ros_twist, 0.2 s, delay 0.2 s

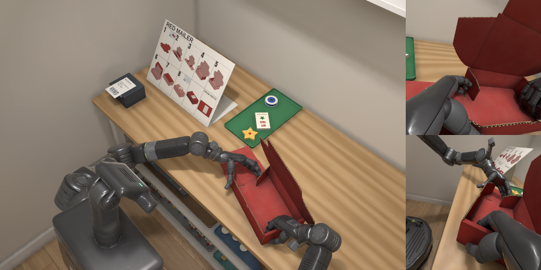R 490 -214 823, -34 18 -92, 26 96 10, 4, tips 16 37 124, 20 56 125, 4 56 124, -12 55 121, -27 75 109. L 577 -5 847, -17 -80 -57, -98 21 0, 96, tips 14 30 111, 20 -110 121, 4 -110 123, -13 -108 121, -28 -105 101. Base. Camera -24 -469 2045, 41 48 -78, 75 -66 -1

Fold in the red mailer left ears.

right_twist: {linear: {x: -0.001, y: 0.000, z: 0.002}, angular: {x: 0.02, y: 0.01, z: 0.13}}
right_gripper: {position: 0.000}
right_thumb: {thumb_x: -0.002, thumb_y: 0.002, thumb_z: -0.005}
right_index: {index_x: 0.000, index_y: 0.000, index_z: 0.000}
right_middle: {middle_x: 0.000, middle_y: 0.000, middle_z: 0.000}
right_ring: {ring_x: 0.000, ring_y: 0.000, ring_z: 0.000}
right_little: {little_x: 0.000, little_y: 0.000, little_z: 0.000}
left_twist: {linear: {x: 0.007, y: 0.091, z: 0.001}, angular: {x: 0.00, y: 0.00, z: 0.16}}
left_gripper: {position: 0.096}
left_thumb: {thumb_x: 0.000, thumb_y: -0.009, thumb_z: 0.010}
left_index: {index_x: -0.002, index_y: 0.005, index_z: 0.005}
left_middle: {middle_x: 0.000, middle_y: 0.007, middle_z: -0.001}
left_ring: {ring_x: 0.000, ring_y: 0.000, ring_z: 0.000}
left_little: {little_x: 0.000, little_y: 0.000, little_z: 0.000}
cmd_vel: {linear: {x: 0.000, y: 0.000}, angular: {z: 0.00}}
